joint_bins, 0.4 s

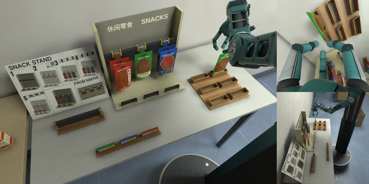R joints 94 41 59 -19 -66 -149, 12 -574 206, 2 0 -100, 53 85 1, 27, tips 0 -22 153, 19 11 152, -19 11 152. Torso joints 811. Base. Camera 329 202 765, 11 -61 -79, -99 -14 -3

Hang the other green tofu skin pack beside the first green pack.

133 132 115 128 140 126 47 128 128 128 128 128 128 128 128 128 128 128 128 128
